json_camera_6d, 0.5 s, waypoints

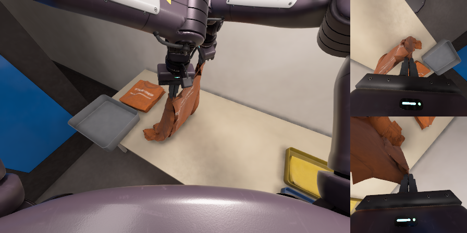R 125 -268 606, 6 20 98, -30 -93 20, 2. L -9 -84 477, -11 51 85, -98 8 -18, 2. Base. Head 0 55. Camera 842, -1 -57 -82
{"right": {"position": [0.125, -0.268, 0.606], "rotation": [-0.951, 0.308, -0.008, -0.303, -0.931, 0.204], "gripper": 0.002}, "left": {"position": [-0.009, -0.084, 0.477], "rotation": [0.158, 0.858, -0.489, -0.981, 0.080, -0.178], "gripper": 0.002}, "base": [0.000, 0.000, 0.000], "head": [-0.001, 0.961]}

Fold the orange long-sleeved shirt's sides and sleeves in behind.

{"right": {"position": [0.124, -0.247, 0.634], "rotation": [-0.951, 0.310, -0.008, -0.305, -0.930, 0.205], "gripper": 0.000}, "left": {"position": [-0.012, -0.064, 0.507], "rotation": [0.157, 0.857, -0.491, -0.981, 0.079, -0.176], "gripper": 0.001}, "base": [0.000, 0.000, 0.000], "head": [-0.001, 0.960]}
